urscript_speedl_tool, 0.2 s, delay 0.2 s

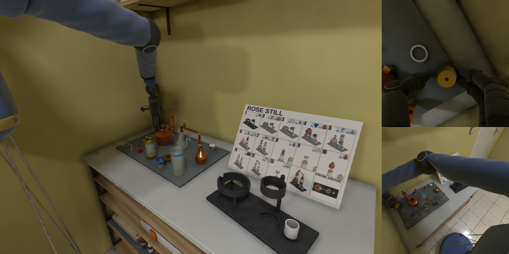R -249 498 1205, -1 100 3, -19 -3 98, 64, tips 0 -44 177, 15 42 178, -15 42 178. Base. Camera 535, -2 38 92, 100 5 0

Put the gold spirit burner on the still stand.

speedl(in_tool([-0.001, 0.001, 0.005, 0.00, 0.00, 0.00]), a=5)
rq_move(149)
set_thumb([0.000, 0.000, 0.000])
set_index([0.000, 0.000, 0.000])
set_middle([0.000, 0.000, 0.000])
set_base([0.000, 0.000, 0.00])
